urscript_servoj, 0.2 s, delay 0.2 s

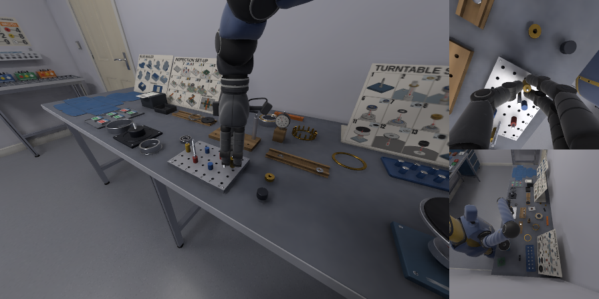R joints 150 27 -113 131 -58 46 26, 477 -48 58, -4 0 -100, -98 18 4, 2, tips 0 -13 176, 15 12 178, -15 10 178. Torso joints 280. Base. Head -3 34. Camera 142 -8 314, 83 -4 -56, -5 -100 0
servoj([2.6152, 0.4752, -1.9721, 2.2791, -1.0162, 0.8042, 0.4470])
rq_move(252)
set_thumb([0.000, -0.013, 0.176])
set_index([0.015, 0.012, 0.178])
set_middle([-0.015, 0.010, 0.178])
set_torso([0.280])
set_base([0.000, 0.000, 0.0000])
set_head([-0.0527, 0.5943])

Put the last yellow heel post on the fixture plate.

servoj([2.6042, 0.4868, -1.9758, 2.2737, -1.0126, 0.8199, 0.4377])
rq_move(254)
set_thumb([0.000, -0.008, 0.174])
set_index([0.015, 0.009, 0.176])
set_middle([-0.015, 0.007, 0.177])
